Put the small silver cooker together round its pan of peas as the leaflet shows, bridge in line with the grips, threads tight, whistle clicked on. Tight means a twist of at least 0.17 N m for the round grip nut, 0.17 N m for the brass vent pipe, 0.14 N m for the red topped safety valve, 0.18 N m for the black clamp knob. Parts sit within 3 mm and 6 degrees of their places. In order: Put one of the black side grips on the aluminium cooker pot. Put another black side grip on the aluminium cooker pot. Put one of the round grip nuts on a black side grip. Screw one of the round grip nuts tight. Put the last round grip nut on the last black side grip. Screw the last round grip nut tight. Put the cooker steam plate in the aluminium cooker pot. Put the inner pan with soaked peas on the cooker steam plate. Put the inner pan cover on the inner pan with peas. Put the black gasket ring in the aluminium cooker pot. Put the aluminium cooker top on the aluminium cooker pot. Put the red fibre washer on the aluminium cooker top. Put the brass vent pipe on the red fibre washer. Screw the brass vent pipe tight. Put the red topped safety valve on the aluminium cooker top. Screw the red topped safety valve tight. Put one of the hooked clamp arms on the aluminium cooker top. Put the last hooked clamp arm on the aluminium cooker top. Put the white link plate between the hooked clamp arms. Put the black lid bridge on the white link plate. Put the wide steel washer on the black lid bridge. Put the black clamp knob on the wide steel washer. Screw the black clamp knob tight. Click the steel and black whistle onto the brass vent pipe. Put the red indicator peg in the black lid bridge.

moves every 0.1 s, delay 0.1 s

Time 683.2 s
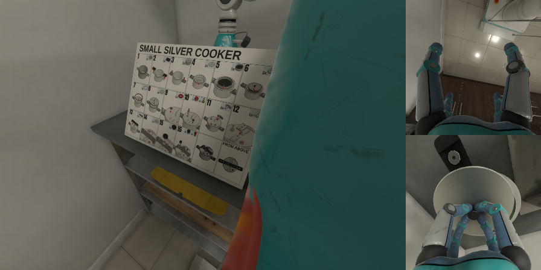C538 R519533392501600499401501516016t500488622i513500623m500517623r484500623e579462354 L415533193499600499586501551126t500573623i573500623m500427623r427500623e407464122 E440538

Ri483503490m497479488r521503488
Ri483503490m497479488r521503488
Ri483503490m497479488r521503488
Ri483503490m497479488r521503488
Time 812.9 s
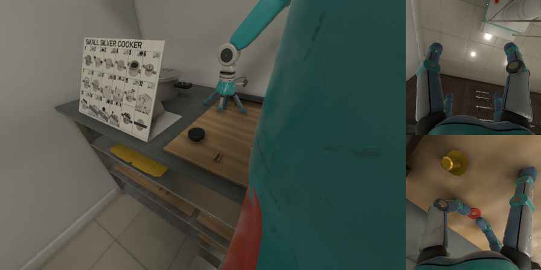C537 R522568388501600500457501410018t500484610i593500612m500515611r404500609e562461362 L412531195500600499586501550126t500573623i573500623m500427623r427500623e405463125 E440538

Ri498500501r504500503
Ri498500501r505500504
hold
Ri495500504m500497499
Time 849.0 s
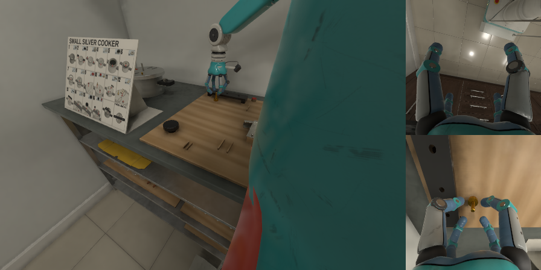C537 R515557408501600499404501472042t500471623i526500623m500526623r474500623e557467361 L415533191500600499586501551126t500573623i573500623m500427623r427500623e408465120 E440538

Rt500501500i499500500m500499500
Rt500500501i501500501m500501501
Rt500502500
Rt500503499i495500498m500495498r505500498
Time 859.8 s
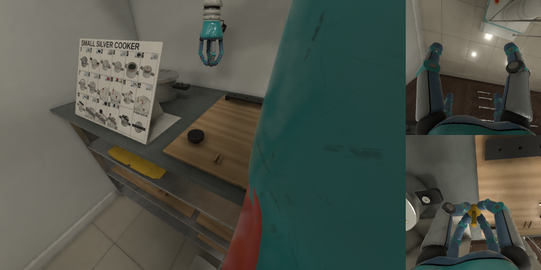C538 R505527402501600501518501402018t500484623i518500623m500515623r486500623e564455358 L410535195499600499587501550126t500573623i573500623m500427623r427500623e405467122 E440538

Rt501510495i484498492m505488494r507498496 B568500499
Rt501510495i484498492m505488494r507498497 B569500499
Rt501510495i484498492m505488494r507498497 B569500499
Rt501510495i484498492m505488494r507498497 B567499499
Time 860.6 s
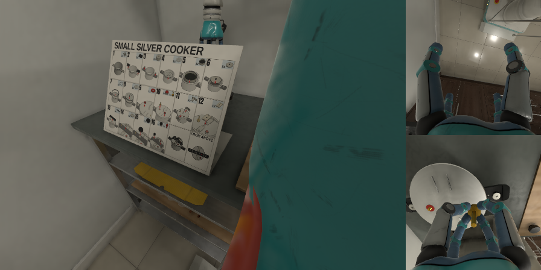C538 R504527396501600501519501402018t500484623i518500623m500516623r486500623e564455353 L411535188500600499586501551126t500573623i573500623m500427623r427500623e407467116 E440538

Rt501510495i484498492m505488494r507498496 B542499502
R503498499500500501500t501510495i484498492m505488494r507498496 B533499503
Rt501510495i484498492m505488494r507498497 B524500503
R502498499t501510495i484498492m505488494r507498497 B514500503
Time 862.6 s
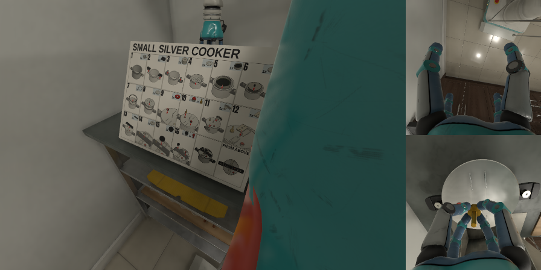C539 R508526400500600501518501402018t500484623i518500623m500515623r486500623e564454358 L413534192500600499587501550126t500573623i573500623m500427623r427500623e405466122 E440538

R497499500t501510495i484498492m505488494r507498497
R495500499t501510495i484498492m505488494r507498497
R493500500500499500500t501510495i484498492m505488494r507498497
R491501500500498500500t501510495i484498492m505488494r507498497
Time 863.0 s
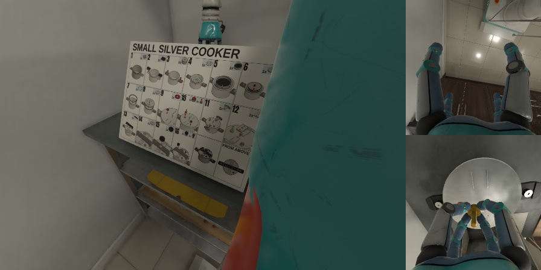C539 R506526400500600501518501402018t500484623i518500623m500515623r486500623e563455358 L413534192500600499587501550126t500573623i573500623m500427623r427500623e405466122 E440538

R489501500t501510495i484498492m505488494r507498497
R488501499500499500500t501510495i484498492m505488494r507498497
R489501499500498500500t501510495i484498492m505488494r507498497
R490502499t501510495i484498492m505488494r507498497
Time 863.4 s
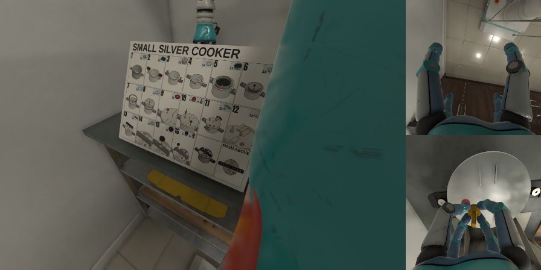C539 R501528400500600501520501402018t500484623i518500623m500515623r486500623e560457359 L413534192500600499587501550126t500573623i573500623m500427623r427500623e405466122 E440538

R490504499t501510495i484498492m505488494r507498497
R491505500t501510495i484498492m505488494r507498497
R492505499t501510495i484498492m505488494r507498497
R493504499t501510495i484498492m505488494r507498497
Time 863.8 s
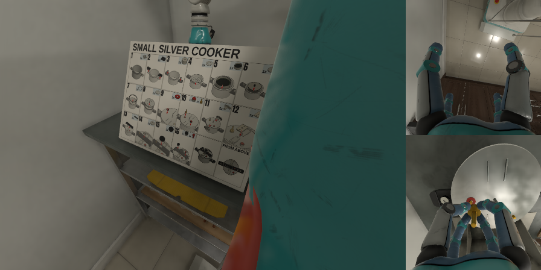C539 R497530400500600501521501402018t500484623i518500623m500515623r486500623e556459360 L413534192500600499587501550126t500573623i573500623m500427623r427500623e405466122 E440538

R495502499t501510495i484498492m505489494r507498497
R497501500t501511495i484498492m505489494r507498497
Rt501510495i484498492m505488494r507498497
Rt501510495i484498493m505488495r507498497
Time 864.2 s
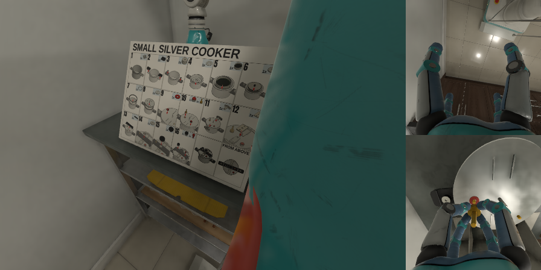C539 R495532399500600501521501402018t500484623i518500623m500516623r486500623e554460361 L413534192500600499587501550126t500573623i573500623m500427623r427500623e405466122 E440538

R500498499t501510495i484498493m505488495r507498497
Rt501510495i484498493m505488495r507498497
Rt501510495i484498492m505488494r507498497
Rt501510495i484498492m505488494r507498497
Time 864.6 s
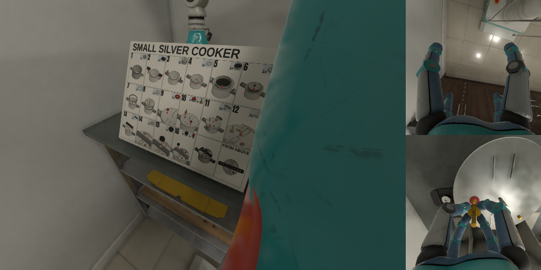C539 R495532399500600501521501402018t500484623i518500624m500516623r486500623e553461361 L413534192500600499587501550126t500573623i573500623m500427623r427500623e405466122 E440538

Rt501510495i484498492m505488494r507498497
Rt501510495i484498492m505488495r507498497
Rt501510495i484498492m505489495r507497497
R501499500t501510495i484498492m505489495r507497497
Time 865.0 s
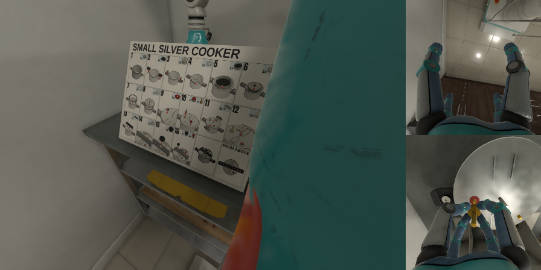C539 R495532399500600501521501402018t500484623i518500623m500516623r486500623e553461361 L413534192500600499587501550126t500573623i573500623m500427623r427500623e405466122 E440538

R501500500t501510495i484498492m505488494r507497497
R501502499t501510495i484498492m505488494r507497497
R501503499t501510495i484498492m505488494r507497497
R501504499t501510495i484498492m505488494r507497497
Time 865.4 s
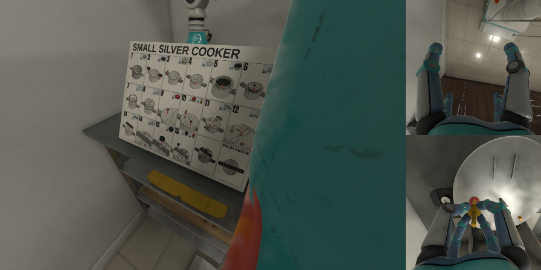C539 R495533399500600501521501402018t500484623i518500623m500516623r486500623e553461361 L413534192500600499587501550126t500573623i573500623m500427623r427500623e405466122 E440538

R501504500t501510495i484498492m505488494r507497497
R501504500499500501500t501510495i484498492m505489495r507497497
R500504500t501510495i484498492m505489495r507497497
R500503499t501510495i484498492m505489495r507497497
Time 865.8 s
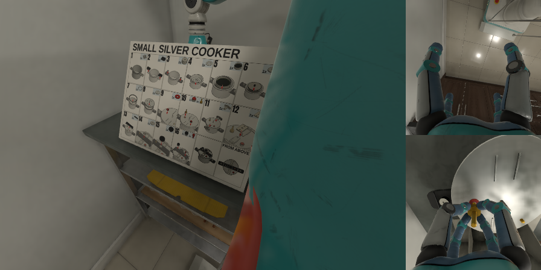C539 R495536399499600500521500402018t500484623i518500623m500516623r486500623e553462361 L413534192500600499587501550126t500573623i573500623m500427623r427500623e405466122 E440538

R500502499t501510495i484498492m505489495r507497497
R501502499t501510495i484498492m505488494r507497497
R501502499500500501500t501510495i484497492m505488494r507497497
R501501499t501510495i484497492m505489495r507497497
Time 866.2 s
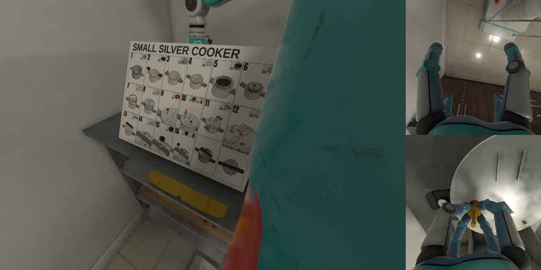C539 R495538399499600500521500402018t500484623i518500623m500516623r486500623e553463361 L413534192500600499587501550126t500573623i573500623m500427623r427500623e405466122 E440538

Rt501510495i484497492m505489495r507497497
Rt501510495i484497492m505489495r507497497
R501498500t501510495i484497492m505489495r507497497
Rt501510495i484497492m505489495r507497497
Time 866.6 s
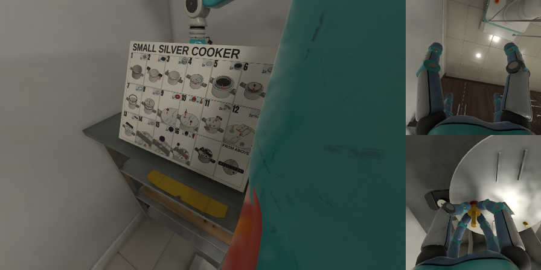C539 R495538399498600500521500402018t500484623i518500623m500516623r486500623e553463361 L413534192500600499587501550126t500573623i573500623m500427623r427500623e405466122 E440538

Rt501510495i484497492m505489495r507497497
Rt501510495i484497492m505489495r507497497
Rt501510495i484497492m505489495r507497497
Rt501510495i484497492m505489495r507497497
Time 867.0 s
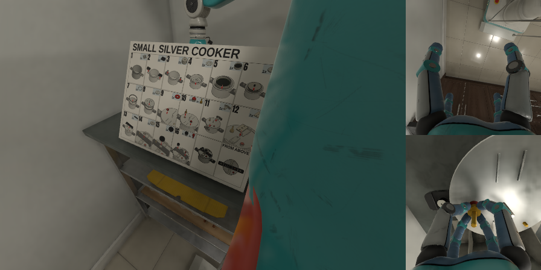C539 R495538399498600500521500402018t500484623i518500623m500516623r486500623e553463361 L413534192500600499587501550126t500573623i573500623m500427623r427500623e405466122 E440538

Rt501510495i484497492m505489495r507497497
R500499500t501510495i484497492m505489495r507497497
Rt501510495i484497492m505489495r507497497
R500499499t501510495i484497492m505489495r507497497
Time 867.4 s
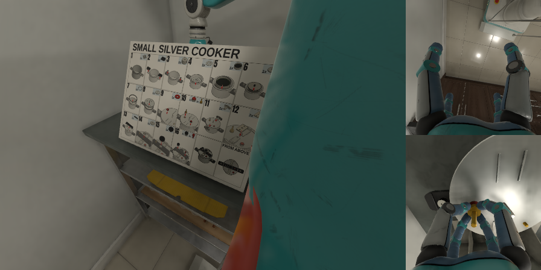C539 R495538399498600500521500402018t500484623i518500623m500516623r486500623e553463361 L413534192500600499587501550126t500573623i573500623m500427623r427500623e405466122 E440538

R500499499t501510495i484497492m505489495r507497497
Rt501510495i484497492m505489495r507497497
R501499500t501510495i484497492m505489495r507497497
R501500500t501510495i484497492m505489495r507497497
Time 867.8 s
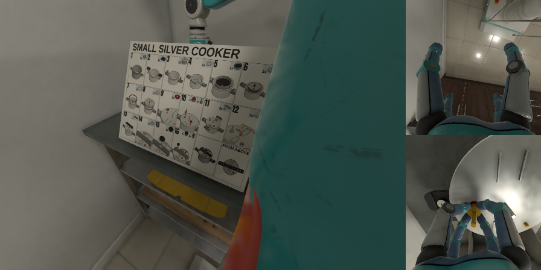C539 R495539399498600500521500402018t500484623i518500623m500516623r486500623e553463361 L413534192500600499587501550126t500573623i573500623m500427623r427500623e405466122 E440538

Rt501510495i484497492m505489495r507497497
R501499499t501510495i484497492m505489495r507497497
Rt501510495i484497492m505489495r507497497
Rt501510495i484497492m505489495r507497497
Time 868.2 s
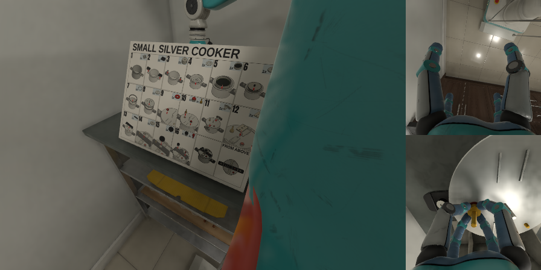C539 R495539399498600500521500402018t500484623i518500623m500516623r486500623e553463361 L413534192500600499587501550126t500573623i573500623m500427623r427500623e405466122 E440538

R500499500t501510495i484497492m505489495r507497497
Rt501510495i484497492m505489495r507497497
R500500499t501510495i484497492m505489495r507497497
Rt501510495i484497492m505489495r507497497
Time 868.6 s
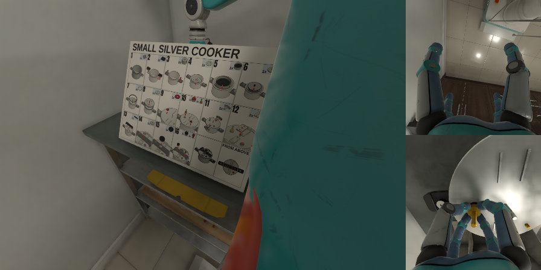C539 R495540399498600500521500402018t500484623i518500623m500516623r486500623e553464361 L413534192500600499587501550126t500573623i573500623m500427623r427500623e405466122 E440538

R501500499t501510495i484497492m505489495r507497497
Rt501510495i484497492m505488494r508497496
Rt501510495i484497492m505488494r508497496
R500500500t501510495i485497492m505488494r508497496
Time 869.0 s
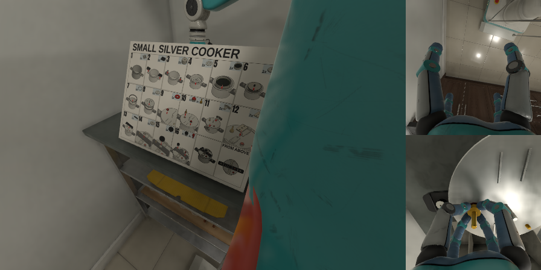C539 R495540399498600500521501402018t500484623i517500623m500516623r485500623e553464361 L413534192500600499587501550126t500573623i573500623m500427623r427500623e405466122 E440538

R500501500t501510495i485497492m505488494r508497496
R501498500t501510496i485497493m505488494r508497497
Rt501510496i485497493m505488494r508497497
R500499500t501510495i485497493m505488494r508497496
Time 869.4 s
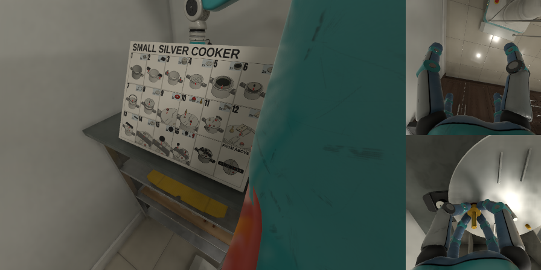C539 R495540399498600500521500402018t500485623i517500623m500516623r485500623e553464361 L413534192500600499587501550126t500573623i573500623m500427623r427500623e405466122 E440538

Rt501510495i485497493m504487494r508497496
Rt501510495i485497493m505487494r508497496
Rt501510495i485497493m505487494r508497496
Rt501509496i486497494m504489495r507497497
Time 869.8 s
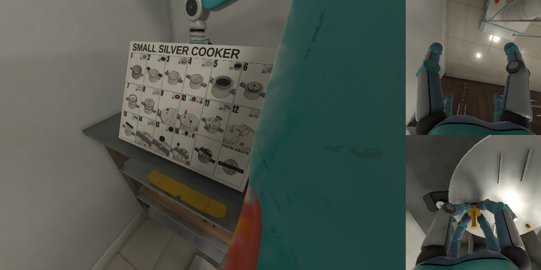C539 R495540399498600500521501402018t500485623i518500623m500516623r486500623e553464361 L413534192500600499587501550126t500573623i573500623m500427623r427500623e405466122 E440538

Rt501509495i486497493m504488494r508497496
Rt501509495i485498493m504488494r508497496
Rt501509495i485498493m504488493r508497496
Rt501509496i485498494m504488494r508497497
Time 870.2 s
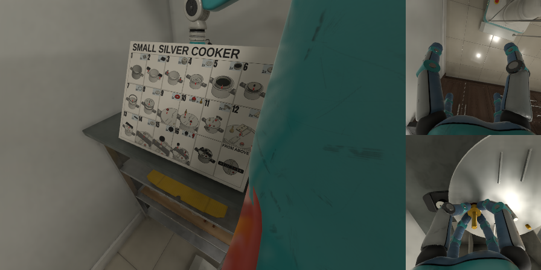C539 R495540399498600500521501402018t500485623i518500623m500516623r486500623e553464361 L413534192500600499587501550126t500573623i573500623m500427623r427500623e405466122 E440538

Rt501509496i486498493m504488494r508497496
R500498500500505499500t501509496i486498493m504488494r508497496
R500499500500511498500t501510496i485498493m504487494r508497496
R500499500500518498500t501510496i485498493m504487494r508497496
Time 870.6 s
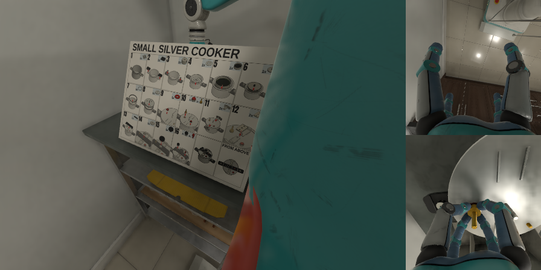C539 R494540399500600500516500401018t500485623i517500623m500516623r486500623e552464361 L413534192500600499587501550126t500573623i573500623m500427623r427500623e405466122 E440538

R500498500500524499500t501509496i487498494m504488495r507498497
R500499500500531500500t501508496i488498495m504490495r506498497
R500499500500538500500t501507497i489498496m503491496r505498498
R501499500500541500500i488498495m503490495r506498497
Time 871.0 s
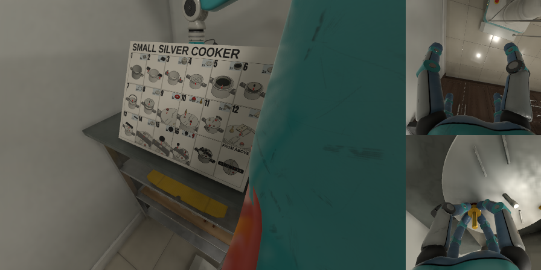C539 R494540399501600500476501403018t500485623i518500623m500516623r486500623e552464362 L413534192500600499587501550126t500573623i573500623m500427623r427500623e405466122 E440538

R501499500500542500500t501509496i485498493m503488495r507498497
R501499500500542500500t501510495i483498492m503487494r509498496e498496500
R501499500500542500500t501511495i484498492m503486493r509498495
R501498500500542500500t501509496i488498495m503489495r507498497
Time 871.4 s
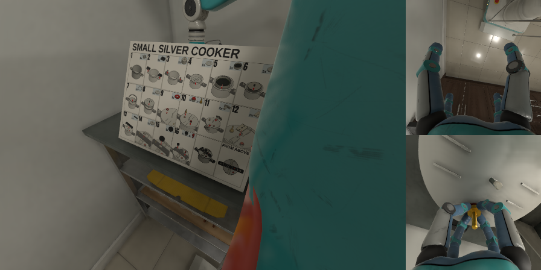C539 R494540400502600500423501436018t500485623i517500623m500516623r486500623e551464361 L413534192500600499587501550126t500573623i573500623m500427623r427500623e405466122 E440538

R501499500500542500500t501507497i489498495m503490495r506498497
R501499500500542500500i490498496m503491496r505498498
R501499500500542500500t501508496i488498494m503490495r506498497
R501498500500541500500t501508496i487498494m503490495r506498497
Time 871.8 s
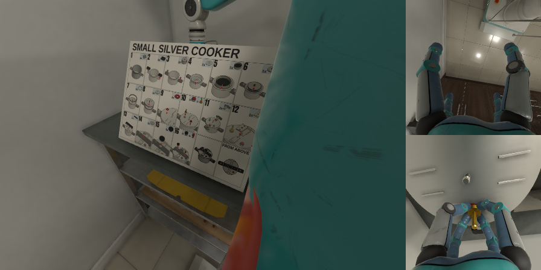C539 R495540400501600499400501493018t500485623i517500623m500516623r485500623e552463362 L413534192500600499587501550126t500573623i573500623m500427623r427500623e405466122 E440538

R501498500500542500500t501508496i487498494m503490495r506498497
R501498500500542500500i489498495m503490496r506498498e499497500
R501498500501542500500t501508496i488498494m503490495r506498497
R501498500501542500500t501508496i488498494m503489495r507498497
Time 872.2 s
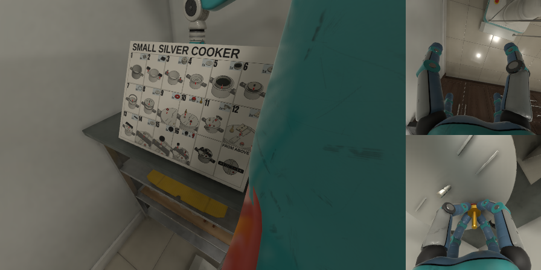C539 R495540400501600498415502553018t500485623i517500623m500516623r485500623e552463361 L413534192499600499587501550126t500573623i573500623m500427623r427500623e405466122 E440538

R501498499500542500500i488498494m503490495r506498497
R501498499500542500500t501508496i487498494m503489495r507498497
R501498499500542500500i488498495m503490496r506498498
R501498499500542500500i489498495m503490495r506498497e499497500
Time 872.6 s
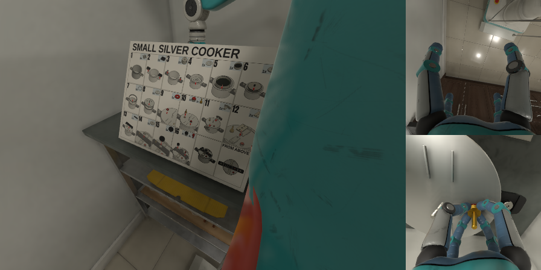C539 R495540400500600499463501593018t500485623i517500623m500516623r485500623e552462361 L413534192500600499587501550126t500573623i573500623m500427623r427500623e405466122 E440538

R501499499500542500500t501507497i488498495m503490495r506498497
R501498499500541500500t501507497i488498495m503489495r506498497
R500498498500541500500t501507497i488498494m503490495r506498497
R500498498500542500500i487498494m503489495r507498497
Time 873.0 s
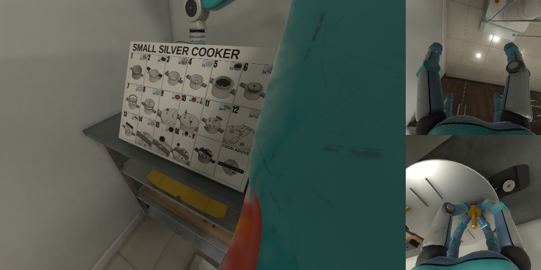C539 R495541400499600499524502597018t500485623i517500623m500516623r485500623e552462361 L413534192500600499587501550126t500573623i573500623m500427623r427500623e405466122 E440538

R500498498501542500500t501507497i488498494m503490495r506498497e499496500
R500498498501542500500t501508496i488499494m503488494r508498496
R500497499500542500500t501509496i486499494m503486494r509498496
R500498500500542500500i485499493m503485493r511499495
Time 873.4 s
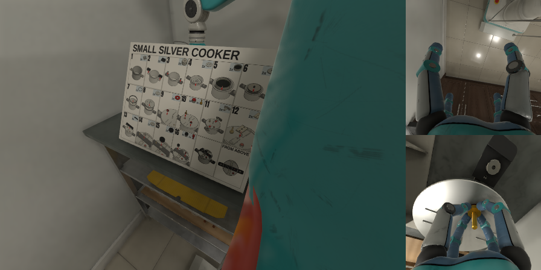C539 R495541399499600500577501564018t500485623i517500623m500516623r486500623e551461361 L413535192500600499587501550126t500573623i573500623m500427623r427500623e405466122 E440538

R500498499500541500500i485499493m503485493r510499495
R500498499500528500500t501507497i490499496m503489495r506499497
Rt501507497i490499496m503489495r507499497
Rt501507497i490499495m503489495r506499497
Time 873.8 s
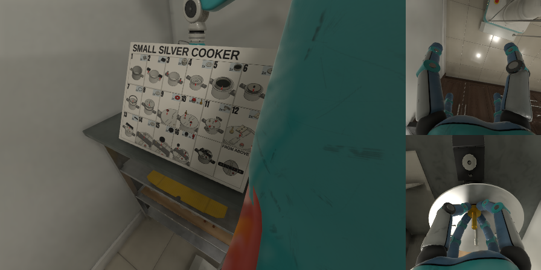C539 R495541399499600500598501521018t500485623i517500623m500516623r485500623e551461361 L413535192500600499587501550126t500573623i573500623m500427623r427500623e405466122 E440538

R501498499500500500500t501507497i488499494m503489495r506499497
Rt501507497i488499494m503489495r506499497
Rt501507497i488499495m503489495r506499497
Rt501507497i489499495m503489495r506499497
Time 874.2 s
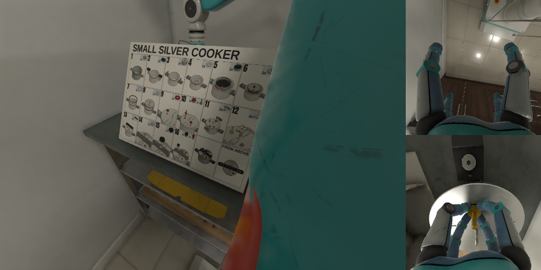C539 R495541399499600500598501521018t500485623i517500623m500516623r485500623e551461361 L413535192500600499587501550126t500573623i573500623m500427623r427500623e405466122 E440538

Ri488499494m503488494r508499496
Rt501508496i486499493m503486493r509499496
Rt501508496i486499494m503487494r509499496
Rt500504498i494500497m501494497r504500498
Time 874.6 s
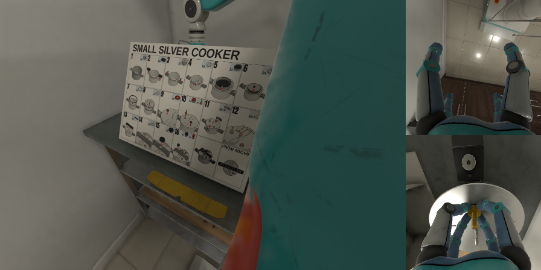C539 R495541399499600500598501521018t500485623i517500623m500516623r486500623e551461361 L413535192500600499587501550126t500573623i573500623m500427623r427500623e405466122 E440538

Rt500499500i501500500m500501500r499500500
Rt500498500i502500500m500502500r498500500
Rt500497500i503500500m500503500r497500500
Rt500496500i503500500m500504500r496500500
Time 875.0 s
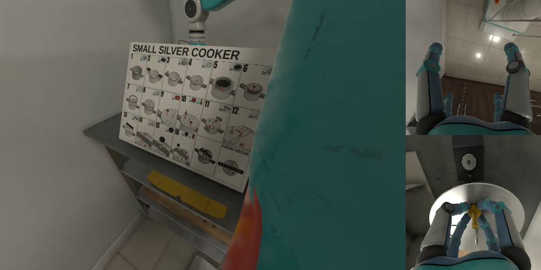C539 R495541399499600500598501521022t500483623i519500623m500518624r484500623e551461361 L413535192500600499587501550126t500573623i573500623m500427623r427500623e405466122 E440538

Rt500495500i504500500m500504500r495500500
Ri502500500
Rt500498500i500500499m500501500
Ri499500500
hold
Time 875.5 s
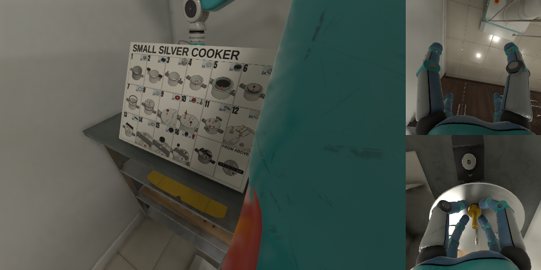C539 R495541399499600500598501521031t500478623i522500623m500522623r479500623e551461361 L413535192500600499587501550126t500573623i573500623m500427623r427500623e405466122 E440538

hold
R501498500
hold
R502499501
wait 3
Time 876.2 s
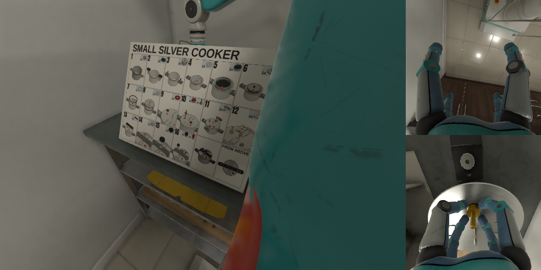C539 R496541399499600500598501521031t500478623i522500623m500522623r479500623e551462361 L413535192500600499587501550126t500573623i573500623m500427623r427500623e405466122 E440538

R500498499500478500500
R500498499500456500500e499499500
R500498500500447500500
R500497500500447500500
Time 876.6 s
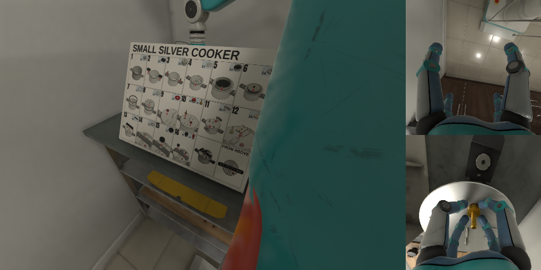C539 R496541399499600500581501559031t500478623i522500623m500522623r479500623e551462361 L413535192499600499587501550126t500573623i573500623m500427623r427500623e405466122 E440538

R501498500500447500500
R501498500500446500500
R501499499500447500500
R500499499500447500500e499499500
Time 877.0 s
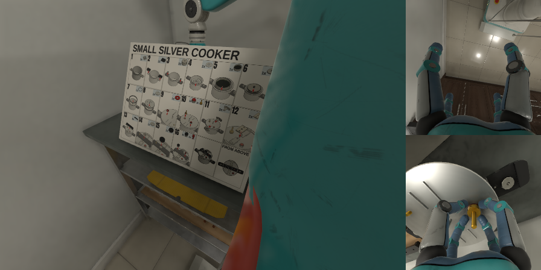C539 R495541400500600499513501599031t500478623i522500623m500522623r479500623e552463361 L413535192500600499587501550126t500573623i573500623m500427623r427500623e405466122 E440538

R500499500500447500500
R500498500499446501500
R501499500499447500500
R501499499500447500500
